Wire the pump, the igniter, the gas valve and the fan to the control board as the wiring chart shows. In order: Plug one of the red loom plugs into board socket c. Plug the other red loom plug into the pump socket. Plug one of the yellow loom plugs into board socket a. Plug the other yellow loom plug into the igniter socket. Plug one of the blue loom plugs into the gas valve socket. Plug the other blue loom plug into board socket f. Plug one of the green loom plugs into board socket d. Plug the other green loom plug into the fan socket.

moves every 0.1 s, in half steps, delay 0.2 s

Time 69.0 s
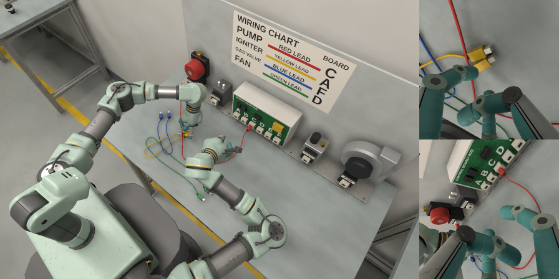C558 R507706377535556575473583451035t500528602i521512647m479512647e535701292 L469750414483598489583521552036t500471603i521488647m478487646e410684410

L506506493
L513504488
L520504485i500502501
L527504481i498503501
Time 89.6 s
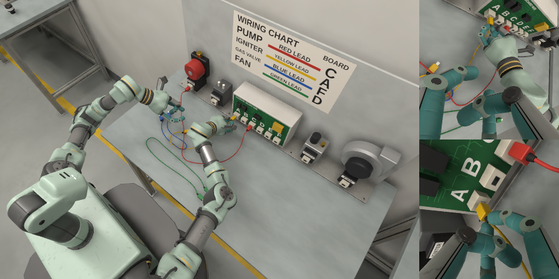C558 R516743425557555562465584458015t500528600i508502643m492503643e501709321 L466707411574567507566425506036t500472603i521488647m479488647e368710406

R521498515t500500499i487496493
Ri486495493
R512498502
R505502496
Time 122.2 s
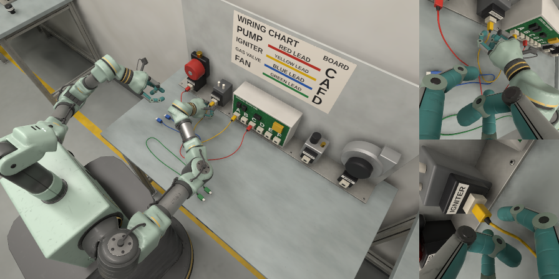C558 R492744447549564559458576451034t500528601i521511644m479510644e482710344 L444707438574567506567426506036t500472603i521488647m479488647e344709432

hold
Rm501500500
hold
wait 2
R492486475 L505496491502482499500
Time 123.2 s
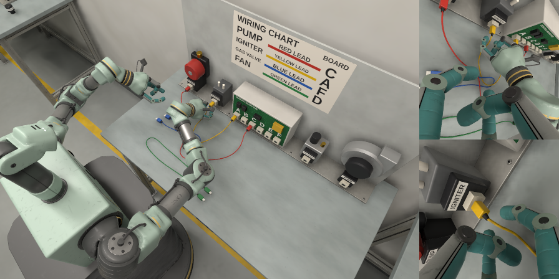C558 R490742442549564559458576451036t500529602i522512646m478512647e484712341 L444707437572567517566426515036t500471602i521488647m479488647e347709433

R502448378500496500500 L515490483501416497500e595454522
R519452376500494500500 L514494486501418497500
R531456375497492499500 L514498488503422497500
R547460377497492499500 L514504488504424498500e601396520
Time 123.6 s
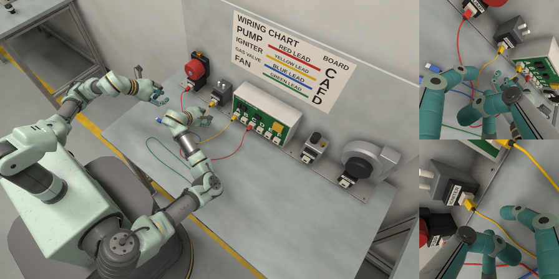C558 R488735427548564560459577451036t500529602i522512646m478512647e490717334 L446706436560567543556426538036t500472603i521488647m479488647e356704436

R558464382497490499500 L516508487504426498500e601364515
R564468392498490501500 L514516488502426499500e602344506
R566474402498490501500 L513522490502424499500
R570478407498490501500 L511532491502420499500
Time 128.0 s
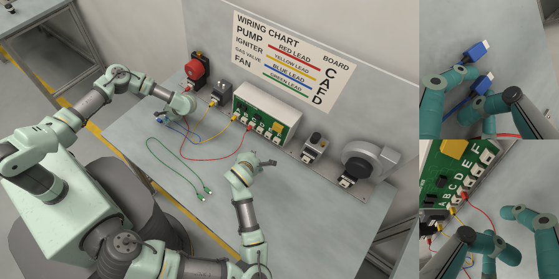C558 R535722368532567568471575440036t500529602i522512646m478512647e522707262 L439754443450578538438437547036t500471602i521488647m479488647e405678430

Li493504501m507504501
Li493504501m507504501
Li492505500m508505499
Li491505498m509506498
Li490505498m510505498
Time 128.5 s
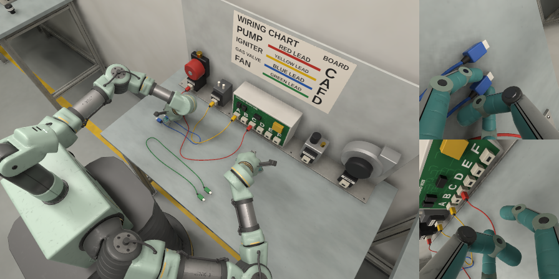C558 R535722368532567568471575440036t500529602i522512646m478512647e522707262 L439754443450578538438437547027t500472603i515491648m485491648e405678430

Li488504496m512504497
Lm513503496
Li488502496
Lm512502495
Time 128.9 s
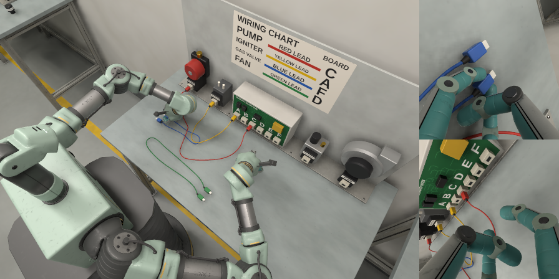C558 R535722368532567568471575440036t500529602i522512646m478512647e522707262 L439754443450578538438437547023t500471602i514495649m486495649e405678430

hold
hold
Re500504504 L501460497e502482499
Re500504504 L507422495e504452498
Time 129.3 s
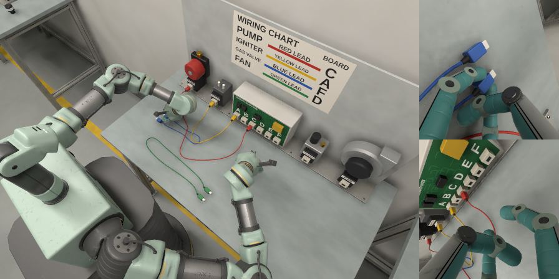C558 R535722368532567568471575440036t500529602i522512646m478512647e522707262 L439754443450578538438437547022t500472603i514495649m487495649e405678430

L513382490e509422494
L516366487
L522358485504508500500
L526358483510516503500
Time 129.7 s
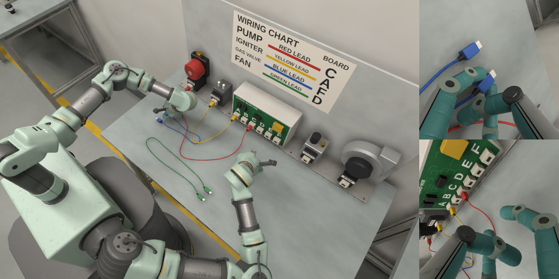C558 R535722368532567568471575440036t500529602i522512646m478512647e522707262 L440745443450578538438437547022t500471603i514495650m487496649e404672430

L530358479517528504500
L531360476520536507500
L537360474525544507500e518410458
L539362473529550508500
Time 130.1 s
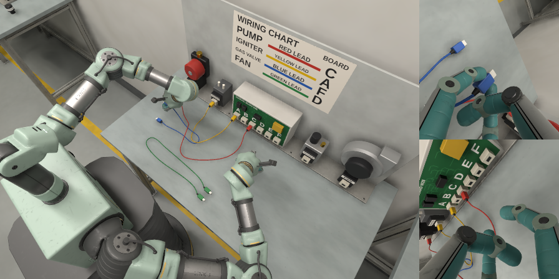C558 R535722368532567568471575440036t500529602i522512646m478512647e522707262 L444724441452576544442435549022t500471602i514495650m487496649e406655426

L544366469531556507500e513414452
L546368469535562507500
L548370465536566509500
L552372464539570510500e496432458
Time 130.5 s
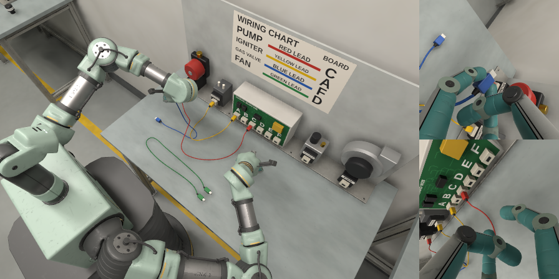C558 R535722368532567568471575440036t500529602i522512646m478512647e522707262 L451703437464567565457426552022t500471603i514495650m487496649e408640420

L556374462541572509500
L555378460542574509500e485454478
L557380460542574509500e477468492
L556380458541572509500e473476502
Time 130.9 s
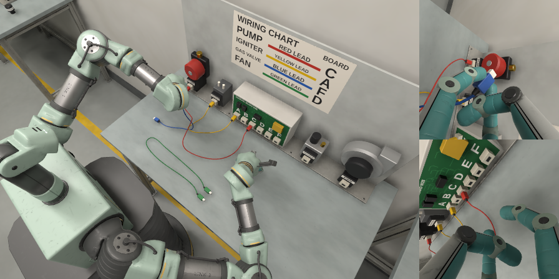C558 R535722367532567568471575440036t500529602i522512646m478512647e522707262 L461680432492548587482413546022t500471602i514495650m487496649e407626412

L558380457538568508500e472490511
L558380457535562507500e475506523
L551390460528548506500
L541408464519532503500
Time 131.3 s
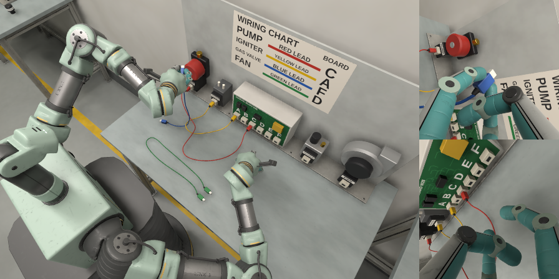C558 R535722368532567568471575440036t500529602i522512646m478512647e522707262 L472661426526529592502405530022t500472603i514495650m487496649e403622412

L525436477
L514464486504508500500
hold
hold
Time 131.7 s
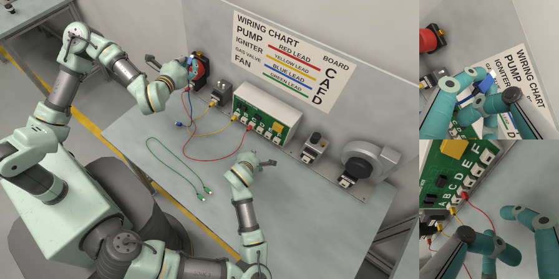C558 R535722368532567568471575440036t500529602i522512646m478512647e522707262 L479649421540521589508402520022t500471602i514495650m487496649e402622413

hold
hold
hold
hold
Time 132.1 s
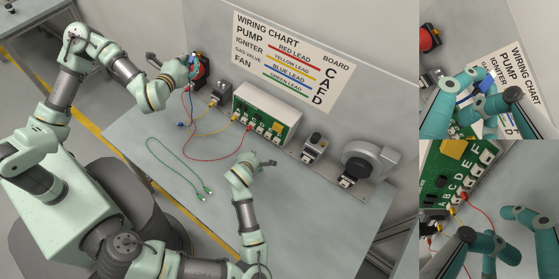C558 R535722368532567568471575440036t500529602i522512646m478512647e522707262 L480647420542521589509402519022t500472603i514495650m487496649e402622413

hold
hold
hold
L497494497
L503474492506500498500
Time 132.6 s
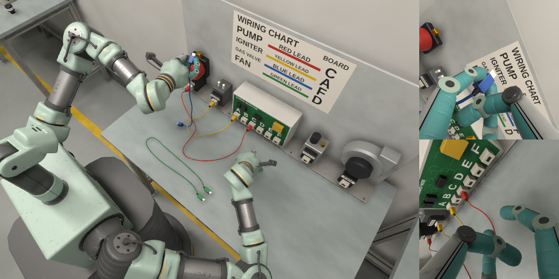C558 R535722368532567568471575440036t500529602i522512646m478512647e522707262 L480647420542521589509402519022t500471602i514495650m487496649e402622413

L510452483509500494500
L517432478512500493500
L519422473514500492500
L521418472515500494500
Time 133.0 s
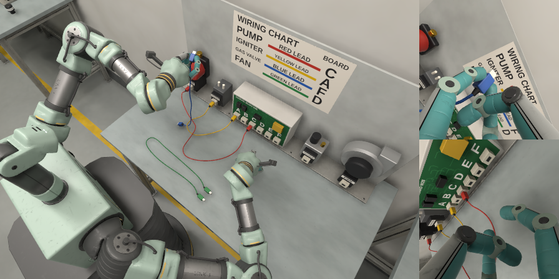C558 R535722368532567568471575440036t500529602i522512646m478512647e522707262 L481642419542517589507401515022t500472603i514495650m487496649e403620410

L521416472516500491500e522492474
L522422474514502492500
L517430478514502492500
L511450485
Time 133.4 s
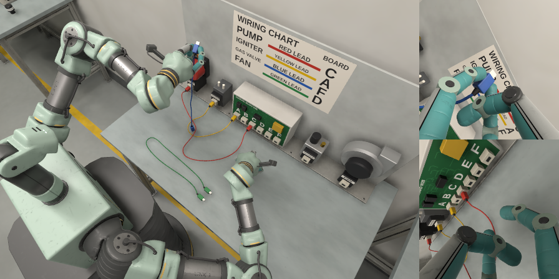C558 R535722367532567568471575440036t500529602i522512646m478512647e522707262 L485631415542509590504400508022t500471602i514495650m487496649e405617406

L503470490507500497500
hold
hold
hold
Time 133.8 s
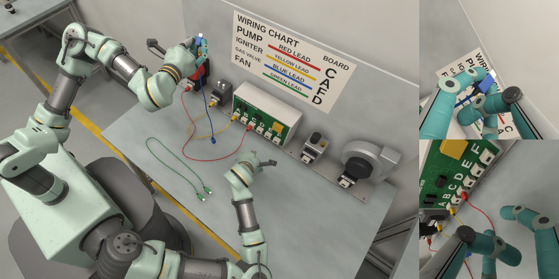C558 R535722368532567568471575440036t500529602i522512646m478512647e522707262 L487623412543504590501400503022t500472603i514495650m487496649e407616403

hold
hold
hold
hold
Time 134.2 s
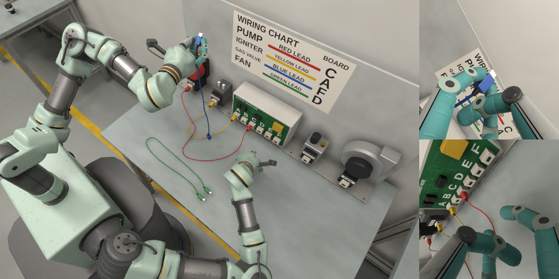C558 R535722368532567568471575440036t500529602i522512646m478512647e522707262 L487623412543503590501400503022t500471602i514495650m487496649e407616403

hold
hold
hold
hold
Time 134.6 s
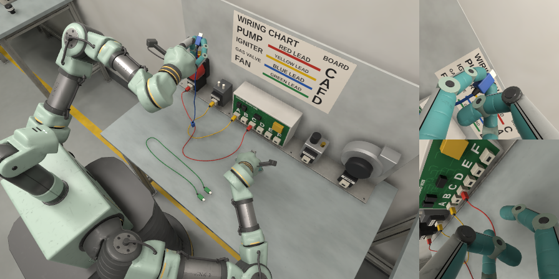C558 R535722368532567568471575440036t500529602i522512646m478512647e522707262 L487623412543503590501400503022t500472603i514495650m487496649e407616403

hold
hold
hold
hold
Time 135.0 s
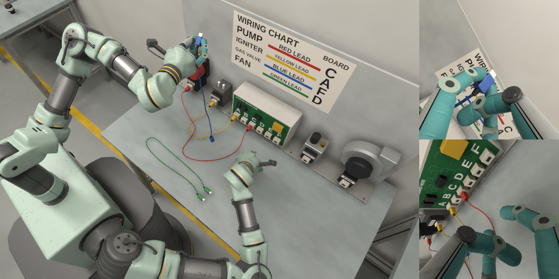C558 R535722368532567568471575440036t500529602i522512646m478512647e522707262 L487623412543503590501400503022t500471602i514495650m487496649e407616403

hold
hold
hold
hold
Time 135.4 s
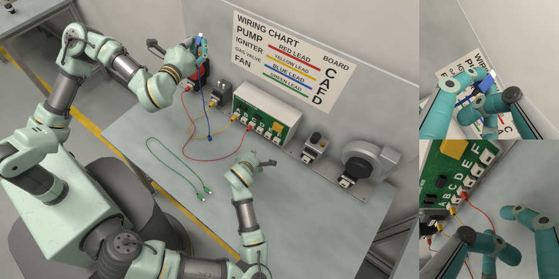C558 R535722368532567568471575440036t500529602i522512646m478512647e522707262 L487623412543503590501400503022t500472603i514495650m487496649e407616403

hold
hold
hold
hold
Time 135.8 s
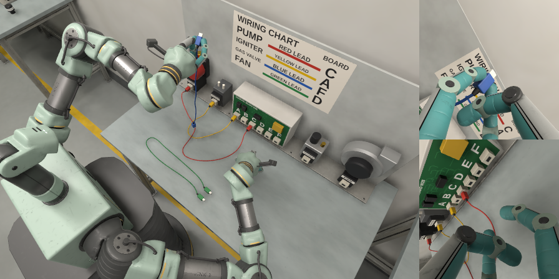C558 R535722368532567568471575440036t500529602i522512646m478512647e522707262 L487623412543503590501400503022t500471602i514495650m487496649e407616403

hold
hold
hold
hold
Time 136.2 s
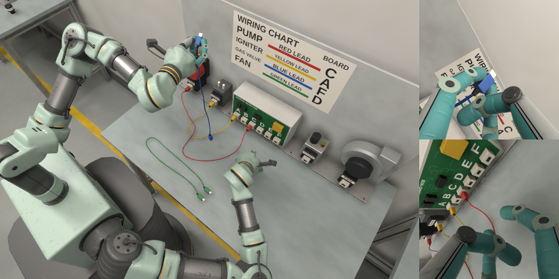C558 R535722368532567568471575440036t500529602i522512646m478512647e522707262 L487623412543503590501400503022t500472603i514495650m487496649e407616403

hold
B500499500
B500495500
B500486500
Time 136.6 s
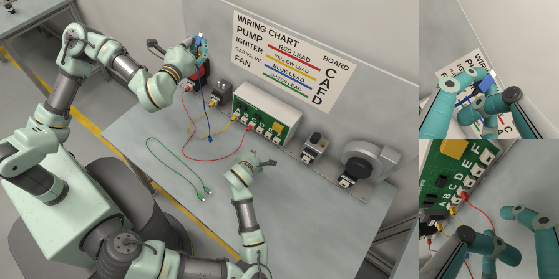C558 R535722368532567568471575440036t500529602i522512646m478512647e522707262 L487623412543503590501400503022t500471602i514495650m487496649e407616403

B500476500
B500466500
B500457500
B500450500
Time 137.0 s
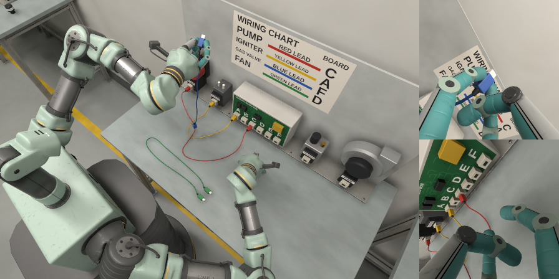C558 R538722364532567567472574440036t500529602i522512646m478512647e525707259 L491623409543503590501400503022t500472603i514495650m487496649e410616399

B500444500
B500440500
B500437500
B500435499
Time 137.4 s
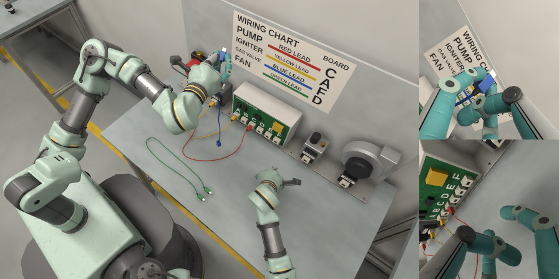C558 R554722348532567567471575440036t500529602i522512646m478512647e539707245 L506623393543503590501400503022t500471602i514495650m487496649e424616386

B500435499
B500437500
B500441500
B500446500
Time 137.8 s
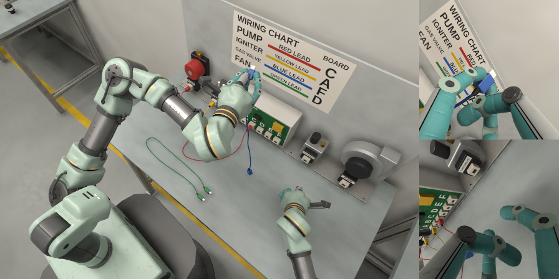C558 R572722330532567568471575440036t500529602i522512646m478512647e557707227 L525623374543503590501400503022t500472603i514495650m487496649e442616368

B500452500
B500460500
L493498503 B500469500
B500479500
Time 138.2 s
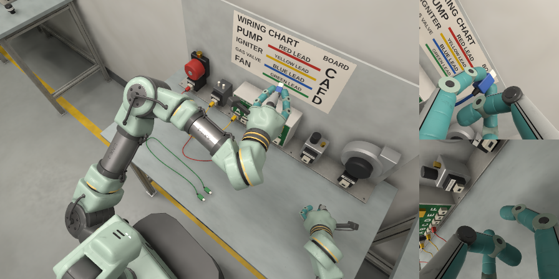C558 R588722315532567568471575440036t500529602i522512646m478512647e573707211 L540623359543503590501400503022t500471602i514495650m487496649e458616352

B500489500
hold
hold
hold
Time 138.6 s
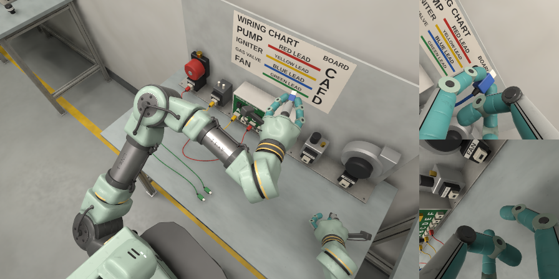C558 R593722309532567568471575440036t500529602i522512646m478512647e579707205 L546623354543503590501400503022t500472603i514495650m487496649e464616346

hold
R502498495500500500500
hold
hold
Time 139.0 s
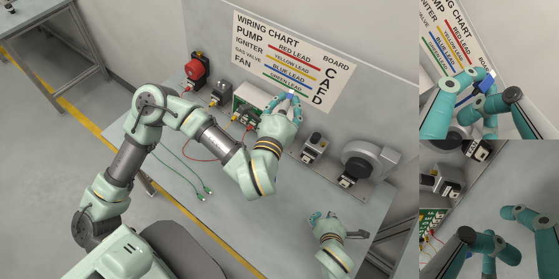C558 R592722310532567568471575440036t500529602i522512646m478512647e579707205 L545623355543503590501400503022t500471602i514495650m487496649e465616345

hold
hold
hold
hold
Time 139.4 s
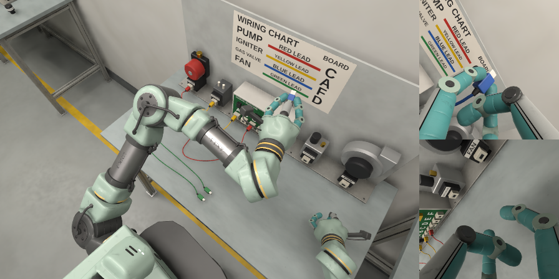C558 R593722310532567567471575440036t500529602i522512646m478512647e579707204 L545623354543503590501400503022t500472603i514495650m487496649e465616345

hold
hold
hold
hold
